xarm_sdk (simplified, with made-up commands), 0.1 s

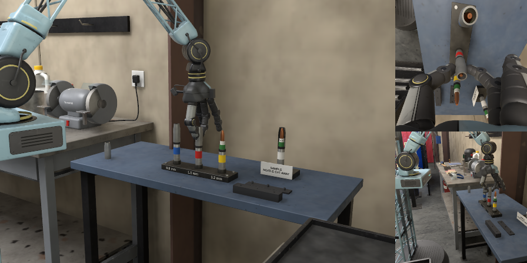R 652 -142 152, 5 0 -100, 96 28 5, 18, tips 0 -22 175, 30 101 175, 0 20 178, -30 95 176. Camera -339 -1161 449, 68 70 -20, 72 -69 0
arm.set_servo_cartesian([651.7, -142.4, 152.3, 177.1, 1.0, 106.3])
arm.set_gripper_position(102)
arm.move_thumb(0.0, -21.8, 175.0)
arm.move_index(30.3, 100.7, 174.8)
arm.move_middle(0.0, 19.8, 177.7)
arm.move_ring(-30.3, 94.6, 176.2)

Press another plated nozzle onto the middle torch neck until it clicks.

arm.set_servo_cartesian([651.8, -142.3, 151.0, 177.1, 1.0, 106.3])
arm.set_gripper_position(108)
arm.move_thumb(0.0, -21.9, 174.2)
arm.move_index(30.3, 102.5, 174.3)
arm.move_middle(0.0, 20.5, 177.5)
arm.move_ring(-30.3, 94.4, 176.2)
